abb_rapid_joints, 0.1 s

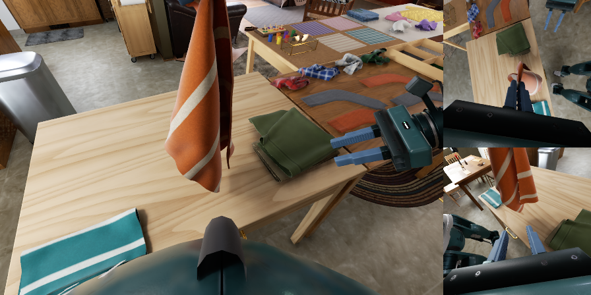R joints 105 86 -115 116 -41 51 -72, 386 -236 1101, 15 80 -58, 98 -18 0, 38. L joints 118 31 -75 95 109 -91 -22, 441 49 1355, 29 -34 -90, -95 1 -31, 4. Torso joints 495. Base. Head 0 48. Camera 107 1 1421, 67 0 -74, 0 -100 0
T_ROB_R: MoveAbsJ [105.0,85.7,-115.2,116.3,-41.4,51.4,-72.4], vmax, fine, tool0;
T_ROB_R: g_MoveTo 37.9;
T_ROB_L: MoveAbsJ [118.4,30.8,-75.5,94.6,108.9,-90.5,-22.4], vmax, fine, tool0;
T_ROB_L: g_MoveTo 3.9;
Set_torso [494.8];
Set_base [0.0,0.0,0.0];
Set_head [0.0,48.0];

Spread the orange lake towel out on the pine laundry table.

T_ROB_R: MoveAbsJ [105.0,85.7,-115.2,116.1,-41.2,51.4,-72.7], vmax, fine, tool0;
T_ROB_L: MoveAbsJ [118.4,30.6,-75.5,94.5,108.7,-90.4,-22.2], vmax, fine, tool0;
T_ROB_L: g_MoveTo 0.0;
Set_base [6.9,-13.4,2.3];
Set_head [0.1,47.9];
